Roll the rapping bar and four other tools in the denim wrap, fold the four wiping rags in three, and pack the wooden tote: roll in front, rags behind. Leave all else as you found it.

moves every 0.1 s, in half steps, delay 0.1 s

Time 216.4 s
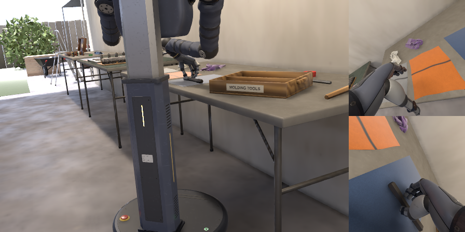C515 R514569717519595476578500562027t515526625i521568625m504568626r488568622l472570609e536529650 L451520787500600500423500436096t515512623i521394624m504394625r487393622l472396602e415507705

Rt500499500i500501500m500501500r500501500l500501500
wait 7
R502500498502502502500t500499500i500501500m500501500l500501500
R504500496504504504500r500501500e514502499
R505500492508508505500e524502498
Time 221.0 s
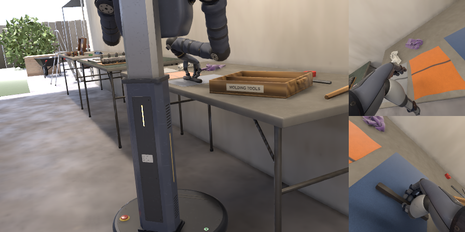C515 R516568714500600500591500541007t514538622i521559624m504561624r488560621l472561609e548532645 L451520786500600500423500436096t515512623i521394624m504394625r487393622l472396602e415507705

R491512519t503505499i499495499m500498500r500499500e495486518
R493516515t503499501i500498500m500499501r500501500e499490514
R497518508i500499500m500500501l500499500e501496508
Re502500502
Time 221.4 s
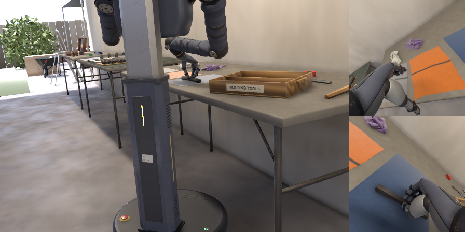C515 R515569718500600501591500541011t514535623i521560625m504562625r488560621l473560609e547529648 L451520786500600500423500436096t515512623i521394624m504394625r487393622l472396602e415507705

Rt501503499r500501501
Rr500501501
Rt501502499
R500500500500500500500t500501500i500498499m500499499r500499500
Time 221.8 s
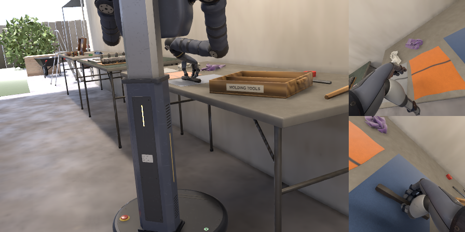C515 R515569718500600501591500541014t515534623i521561625m504563625r488562622l473559609e547529649 L451520786500600500423500436096t515512623i521394624m504394625r487393622l472396602e415507705

hold
Rr500498499
L500500500
Rt501503499
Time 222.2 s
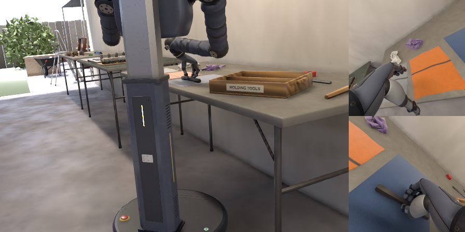C515 R515569718500600501591500541014t514532624i521561625m504562625r488561622l473559609e547529649 L451520787500600500423500436096t515512623i521394624m504394625r487393622l472396602e415507705

R500500500
Rr500501500
hold
hold
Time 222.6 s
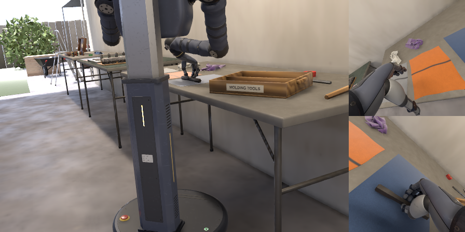C515 R515569718500600501591500541014t514533624i521561625m504562625r488561621l473559609e547529649 L451520787500600500423500436096t515512623i521394624m504394625r487393622l472396602e415507705

Rt500502500i500498500
Rt500501500i500499500
Rt500499500i500501500m500501500
Rt500498500i500502500m500502500r500502500l500502500
Rt500497500i500503500m500504500r500504500l500504500
Rt500496500i500504500m500505500r500505500l500505500
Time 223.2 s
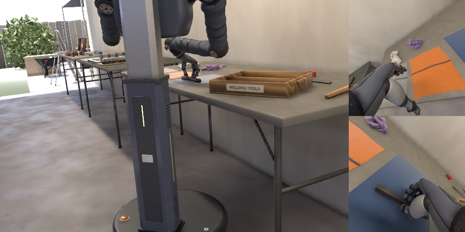C515 R515569718500600501591500541017t514531624i521563625m504564625r488563621l472560609e547529649 L451520787500600500423500436096t515512623i521394624m504394625r487393622l472396602e415507705

Rt500494500i500506500m500505500r500507500l500511500
Rt501495500i500505500
Rt501496500i500504500l500508500
Rm500501500
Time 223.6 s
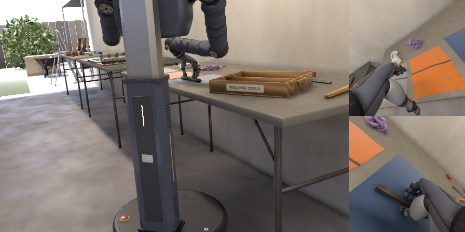C515 R515569718500600501591500541029t515525624i521569625m504569625r487570621l472571609e547529649 L451520787500600500423500436096t515512623i521394624m504394625r487393622l472396602e415507705

Rt500498501m500501501r500501500
hold
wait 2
R502496498
R504490494498500500500t500499500i500502501m500501500r500501500l500501500
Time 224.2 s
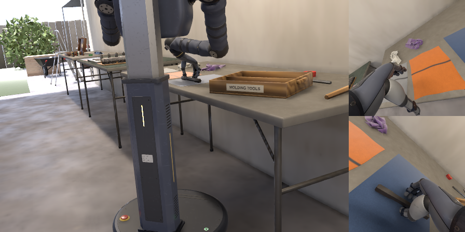C515 R515569718500600501591500541032t515523625i521570625m504570626r487571621l472573609e547529649 L451520787500600500423500436096t515512623i521394624m504394625r487393622l472396602e415507705

R506472494
R508454493t500498500i500502500m500502500r500502500l500502500e536466527
R520456493500502500500e576422555
R535466489498504500500e582418548
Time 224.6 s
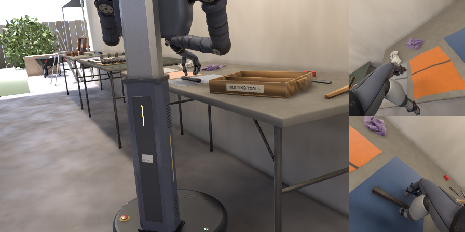C515 R516562717500600500591500541035t515522625i521572626m504572626r487573621l472574609e551526651 L451520787500600500423500436096t515512623i521394624m504394625r487393622l472396602e415507705

R553474484498506500500e574436525
R568478475498508500500e576452500
R582482470498510500500t500499500i500501500m500501500r500501500l500501500e579460486
R588484468498512500500e576470474
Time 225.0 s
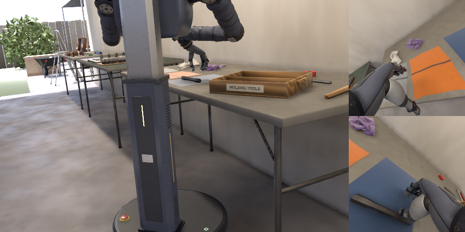C515 R528557713500600500593500536036t515521625i521573625m504572626r487573621l472575609e568512657 L451520787500600500423500436096t515512623i521394624m504394625r487393622l472396602e415507705

R588486470498512500500i500501500r500501500l500501500e574472469
R588486474500512500500e574454473
R588486474500512500500t500499500i500501500m501501500r500501500l500501500e576434474
R590484473500512500500e572422475
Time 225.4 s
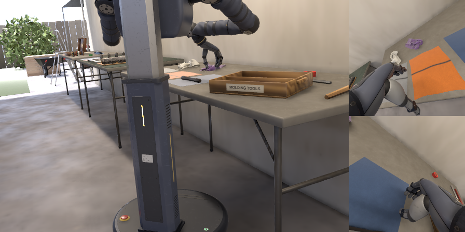C515 R547554707500600500596500528038t515520625i521574625m504573626r487574622l472576609e584504651 L451520787500600500423500436096t515512623i521394624m504394625r487393622l472396602e415507705

R592484473498512500500t500499500m500501500r500501500l500501500e566430467
R592484473498512500500e557452456
R590484471498512500500t501499500i500501500m500501500l500501500e552472444
R590484469500512500500e548478438
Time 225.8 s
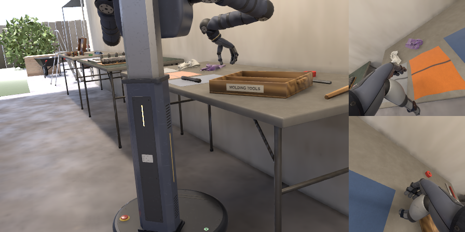C515 R566551701500600499598500520040t514520625i521574625m504574626r487575622l472577609e598490644 L451520787500600500423500436096t515512623i521394624m504394625r487393622l472396602e415507705

R588486464500512500500e544480437
R583488456500514498500e539482435
R576492446500516500500e535484431
R572498441500518500500e531484430
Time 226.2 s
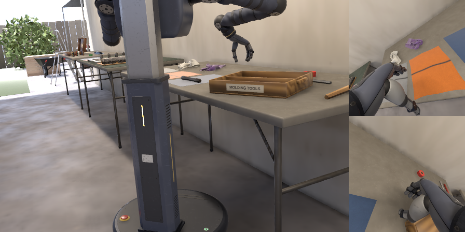C515 R584548693500600500600500510041t515519625i521575625m504575626r487575622l472577609e608486630 L451520787500600500423500436096t515512623i521394624m504394625r487393622l472396602e415507705

R572502437500520500500e527484430
R571502435500520498500
R572500437498518500500
R570498437498518500500
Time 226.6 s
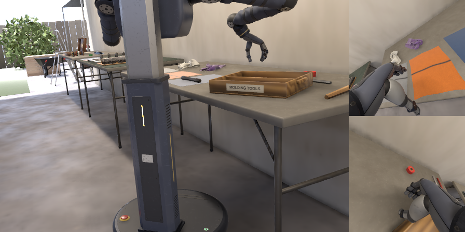C515 R600548679500600500600500496041t515519625i521575625m504575626r487575622l472577609e614483615 L451520787500600500423500436096t515512623i521394624m504394625r487393622l472396602e415507705

R570498437500518500500
R569500435500518500500
R573500434500518498500
R574498436500520498500
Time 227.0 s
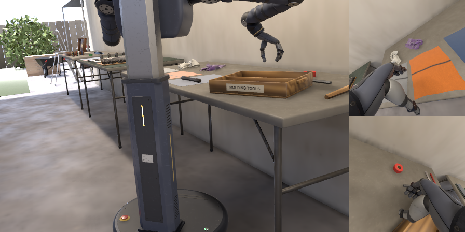C515 R615548665499600499598500483041t515519625i521575625m504575626r487575622l472577609e617479599 L451520787500600500423500436096t515512623i521394624m504394625r487393622l472396602e415507705

R572498437500520500500
R571500435500518500500
R569500433500518500500
R561502431500518500500
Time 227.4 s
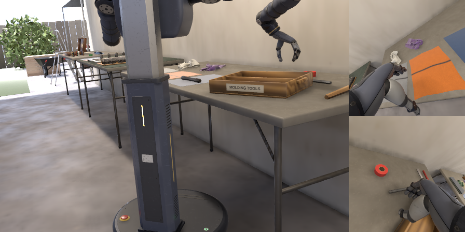C515 R630548652500600500595500469041t515519625i521575625m504575626r487575622l472577609e617474585 L451520787500600500423500436096t515512623i521394624m504394625r487393622l472396602e415507705

R551502426500518500500
R540502419500518498500
R532502411500518498500
R523502408500518500500
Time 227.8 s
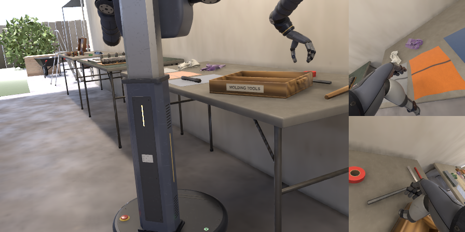C515 R641548635500600500590500457041t515519625i521575625m504575626r487575622l472577609e614469574 L451520787500600500423500436096t515512623i521394624m504394625r487393622l472396602e415507705

R519502406498518500500
R517504406498518500500e478474447
R519506406500518500500e474476448
R519506406500518500500e472476448
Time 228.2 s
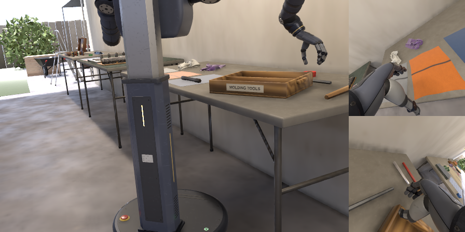C515 R645549615500600499583500445041t515519625i521575625m504575626r487575622l472577609e610463562 L451520787500600500423500436096t515512623i521394624m504394625r487393622l472396602e415507705

R517504405500518500500
R517504408500518500500
R515506407500518500500
R513506405500516500500
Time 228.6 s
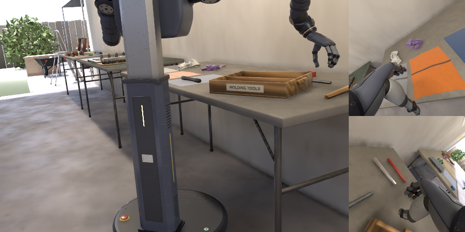C515 R649550595500600500575500434041t515519625i521575625m504575626r487575622l472577609e604457552 L451520787500600500423500436096t515512623i521394624m504394625r487393622l472396602e415507705

R509508403500516500500
R499514406500514500500
R489518411498512500500
R482520415498510500500e476486476
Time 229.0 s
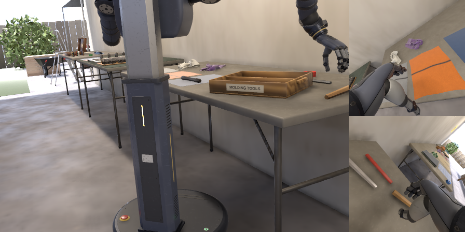C515 R650553575499600500568500426041t515519625i521575625m504575626r487575622l472577609e598452545 L451520787500600500423500436096t515512623i521394624m504394625r487393622l472396602e415507705

R481518429500508498500e476490476
R486514451
R492508471500502500500
R497504486
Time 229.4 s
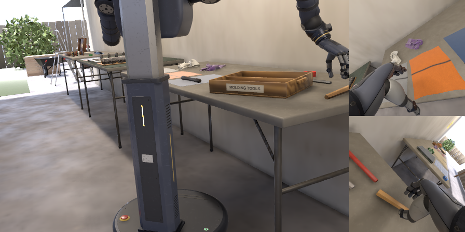C515 R647556562500600500564500423041t515519625i521575625m504575626r487575622l472577609e594450541 L451520786500600500423500436096t515512623i521394624m504394625r487393622l472396602e415507705

hold
hold
R500506502
R502516502500502500500i500499500
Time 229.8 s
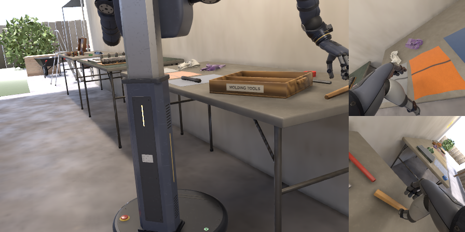C515 R646557561500600500564500423041t515519625i521575625m504575626r487575622l472577609e594449540 L451520787500600500423500436096t515512623i521394624m504394625r487393622l472396602e415507705

R504532504
R504542504t500501500m500499500r500499500l500499500
R502546502500502500500
R502542500t500502500i500499500
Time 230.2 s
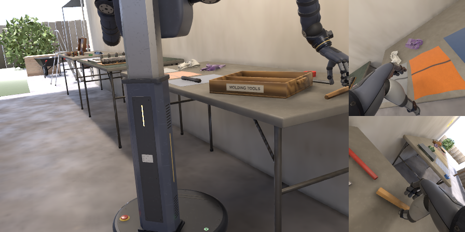C515 R647564561500600500563500422040t515519625i521574625m504575626r487575622l472577609e597452544 L451520787500600500423500436096t515512623i521394624m504394625r487393622l472396602e415507705

R500532500t500501500
R500522502m500499500l500499500
R500514500
R500508500
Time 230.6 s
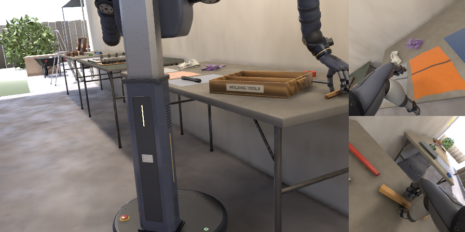C515 R647571562500600500563500422038t515520625i521574625m504574626r487574622l472576609e601456548 L451520787500600500423500436096t515512623i521394624m504394625r487393622l472396602e415507705

hold
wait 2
Rt500505500i500495500m500494500r500495500l501495500
hold
Rt500505500i500495500r500495500l500495500
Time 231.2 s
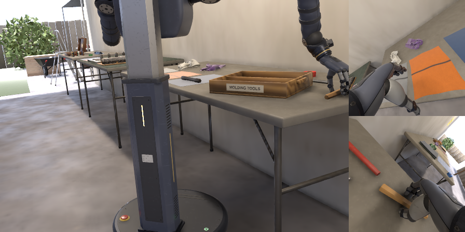C515 R647571562500600500563500422036t515521625i521572625m504572626r487573622l472575609e602457548 L451520787500600500423500436096t515512623i521394624m504394625r487393622l472396602e415507705

Rt500507498i500496499m500498499r500497500
Rt499503500i500497500m500496500r500497500l500497500
Rt500503499m500498499r500495500l500496500
Rt501512497i500494499m500496499
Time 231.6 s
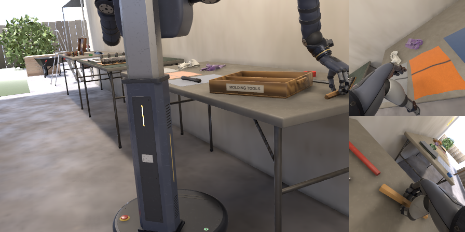C515 R647571562500600500563500422023t515529624i521566625m504566625r487568622l472570609e602457548 L451520787500600500423500436096t515512623i521394624m504394625r487393622l472396602e415507705

Rt500501500i500499500m500499500
Rt501510497i500494498m500496499r500496500l500495500
Rt502520493i500488496m500493497
Rt503527489i499485495m500491497
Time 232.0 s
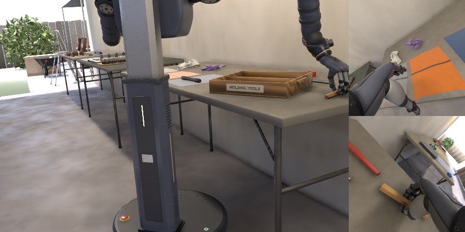C515 R647571562500600500563500422019t515531624i521565625m504565625r487563622l472565609e602457548 L451520787500600500423500436096t515512623i521394624m504394625r487393622l472396602e415507705

Rm500492497r501495498
Ri499485495m500491497
Ri500484495m500490496l500499500
Rt502521492i500486496m501492497r500498499
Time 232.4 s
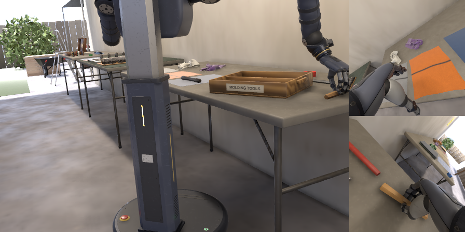C515 R647571562500600500563500422014t516534623i520563625m504563625r488561621l472562609e601456548 L451520787500600500423500436096t515512623i521394624m504394625r487393622l472396602e415507705

R498508500500502502500t501513496i500490497m501495498
Rt500511497i499491498
Rt499506499i500494498m500497499r500501501
Rt499500500i500497499m500498500
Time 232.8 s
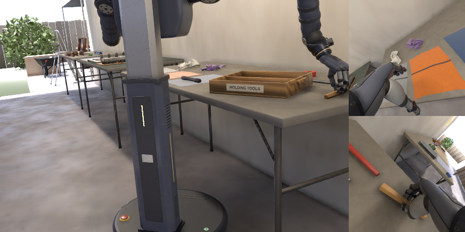C515 R647570562500600499562500422011t516536622i521562625m504562624r488559620l472561609e601456548 L451520787500600500423500436096t515512623i521394624m504394625r487393622l472396602e415507705

R502502500500500500500t499499500i500498499m500499500r500501501
hold
Rt499501500i500498500l500499500
Rt500502500
Ri500499500
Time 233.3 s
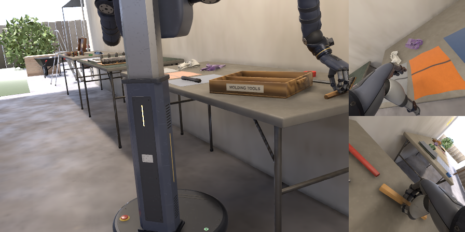C515 R648570562500600499562500422014t515533623i521562625m504561624r488561622l472560609e601456548 L451520787500600500423500436096t515512623i521394624m504394625r487393622l472396602e415507705

R500500500t500503500
Ri500498500
hold
Rt500503499i500497499m500498500l501499500
Ri500498499l500499500
Rt500501500i500499500m500499500
Rt500499500i500501500m500501499r500501500l500501500
Rt500498500i500502500m500503500r500502500l500503500
Rt500496500i500504500m500504500r500504500l500505500
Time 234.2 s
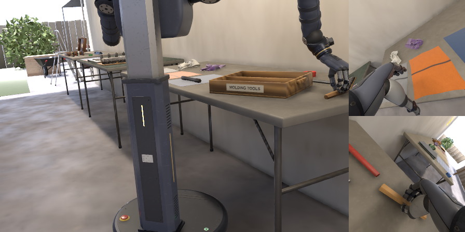C515 R648570562500600499562500422014t515533624i521562625m504562624r488561622l472560609e601456548 L451520787500600500423500436096t515512623i521394624m504394625r487393622l472396602e415507705

Rt500496500i500504500m500504500r500504500l500505500
Rr500504500l500504500
Rt500497500i500502500m500502500r500504500l500507500
R500500500t500495501i500503501m500504501r500505500l500508500
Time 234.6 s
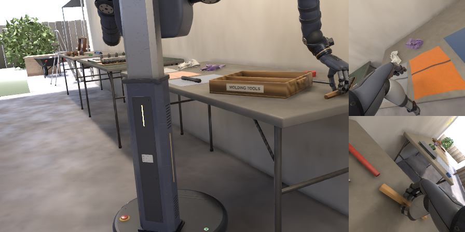C515 R648570562500600499562500422023t515529624i521567625m504566624r488566622l472566609e601456548 L451520787500600500423500436096t515512623i521394624m504394625r487393622l472396602e415507705

R498504500i500503501r500504500
R498510498m500503501
R498508498t500498500i500501500
hold
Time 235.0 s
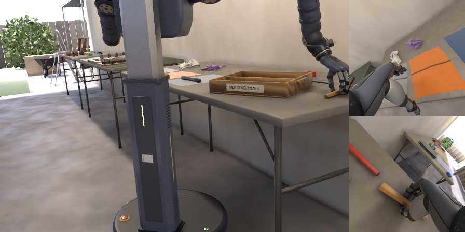C515 R647571561500600499562500422030t515524625i521570626m504570625r488570622l472573609e602456548 L451520787500600500423500436096t515512623i521394624m504394625r487393622l472396602e415507705

hold
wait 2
R500502500500500502500
hold
R500502500
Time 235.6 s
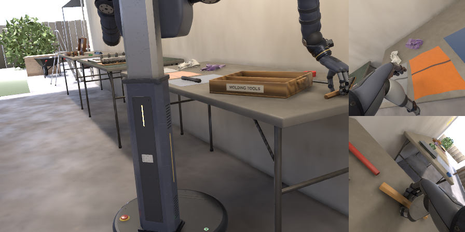C515 R647571561499600499562500422032t515523624i521570626m504570625r488571622l472573609e602457549 L451520787500600500423500436096t515512623i521394624m504394625r487393622l472396602e415507705

R500502500t500503500i500497500m500497500r500497500l500497500
Rt501506499i500496499m500498499
Rt501513497i500492498m500496499
R500504502t502519495i500489497m500495498
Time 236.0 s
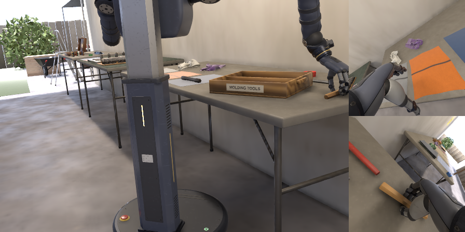C515 R647572561499600499562500422025t515527624i521567625m504568625r488568622l472570609e602457549 L451520787500600500423500436096t515512623i521394624m504394625r487393622l472396602e415507705

Rt501514496m500496499r500494500l501494500
Rt502518493i499488496m500495498
Rt502521491i499485495m500493498r500496499
Rt502522491i499484495m500493498r500496499l500498500
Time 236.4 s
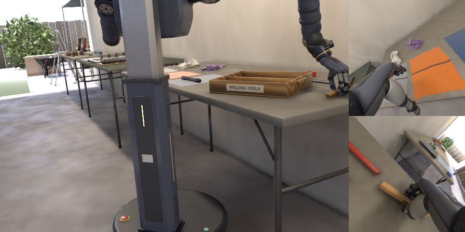C515 R647572561499600499562500422015t516534622i521564624m504565624r488565622l473565609e602457549 L451520787500600500423500436096t515512623i521394624m504394625r487393622l472396602e415507705

Ri500483495r500496499l500498500
Rm500493498
Rt501523491i499483494l500498500
R500502500
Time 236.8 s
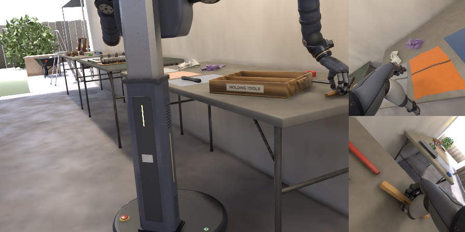C515 R647572561499600499562500422014t517534622i522564625m504564624r487564622l473563609e602457549 L451520787500600500423500436096t515512623i521394624m504394625r487393622l472396602e415507705

hold
hold
R498496498
R498490498t500519493i500487496m501495498
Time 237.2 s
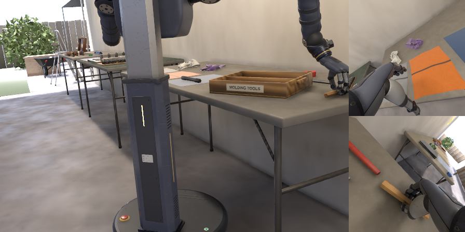C515 R647572562499600500562500422014t516534623i520564625m504563624r487563622l473562609e602457549 L451520787500600500423500436096t515512623i521394624m504394625r487393622l472396602e415507705

R500480500t499515495i501489497m501496499
R500470502t498513496i501490498m500497499
R500454504500498500500t498511496i500490497m500498499r500498499
R503442510500496500500t498511497i499492498r500499499
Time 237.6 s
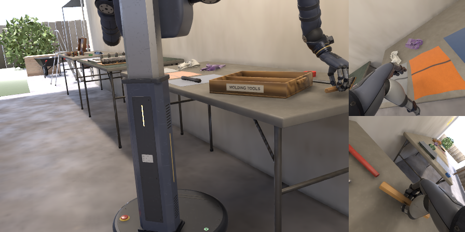C515 R647567562499600500562500422016t516533623i521563625m504563624r487563622l473562609e600455547 L451520787500600500423500436096t515512623i521394624m504394625r487393622l472396602e415507705

R506434522500494500500t499510497m500499500
R510436533502494498500i500494498r500499500
R514448549502492498500t500510497r501500500
R515462563500490500500
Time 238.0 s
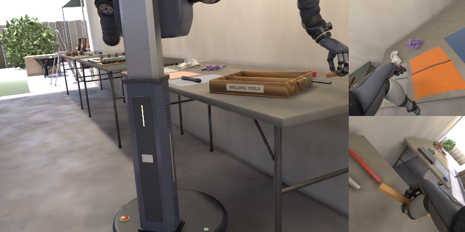C515 R649553567500600500565500424016t514532623i521563625m504564625r487564622l473562609e595450542 L451520787500600500423500436096t515512623i521394624m504394625r487393622l472396602e415507705

R515474571500490500500t500511497i500493498m500497499l500499500
R513482567500492500500
R510488551500492500500
R506490534t500510497
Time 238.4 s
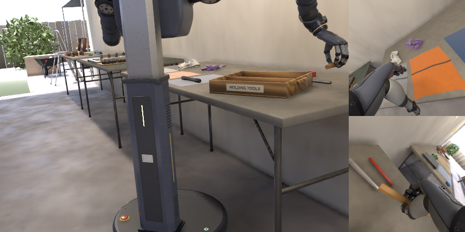C515 R652548581500600500570500429016t514532624i521563625m504564625r488565622l472561609e598451545 L451520787500600500423500436096t515512623i521394624m504394625r487393622l472396602e415507705

R503494516
hold
hold
R497500512500496500500e500506498
R494500527500494500500e506512506
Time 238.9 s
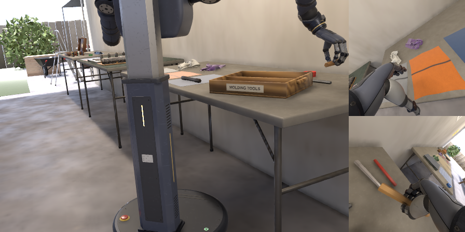C515 R652547584500600500571500430016t514532624i521562625m504564625r488565622l472561609e600452547 L451520787500600500423500436096t515512623i521394624m504394625r487393622l472396602e415507705

R486498551500490500500e513516513
R481496574500488500500
R478496588500486500500
R479496592500484500500t501510497
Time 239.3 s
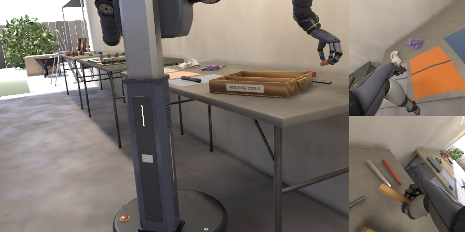C515 R650547595500600500576500435016t514532624i521562625m504564625r488565622l472561609e602455549 L451520787500600500423500436096t515512623i521394624m504394625r487393622l472396602e415507705

R479498592500482500500
R478498590500482500500
R478500590500484500500
R479500592502484500500
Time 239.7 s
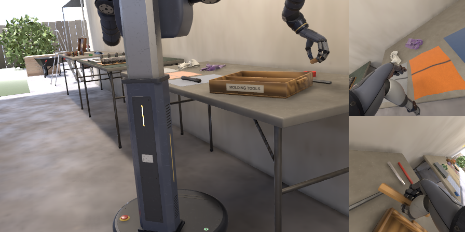C515 R645546614500600499583500445016t515532624i521562625m504563625r488565622l473561609e608460558 L451520787500600500423500436096t515512623i521394624m504394625r487393622l472396602e415507705

R481498592502482500500
R480498590500482500500
R476500586500484500500
R468502585500484500500
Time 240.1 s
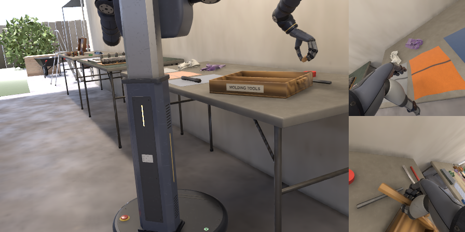C515 R641546633500600500590500456016t515532624i521562625m504563625r488565622l473561609e613467570 L451520787500600500423500436096t515512623i521394624m504394625r487393622l472396602e415507705

R456502577500482500500
R445500572500482500500
R435498569502482500500t502511497r499499500
R429498567502482500500e506518558
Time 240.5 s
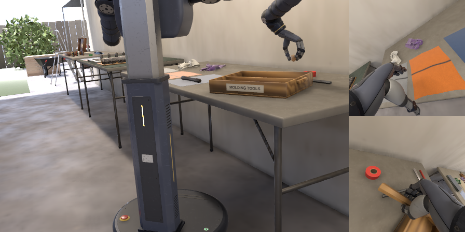C515 R632547650500600500595500467016t515532624i521562625m504563625r488565622l473561609e616473582 L451520787500600500423500436096t515512623i521394624m504394625r487393622l472396602e415507705

R426500564500482500500
R428498563500482500500
R428498561500482500500
R428496561500482502500
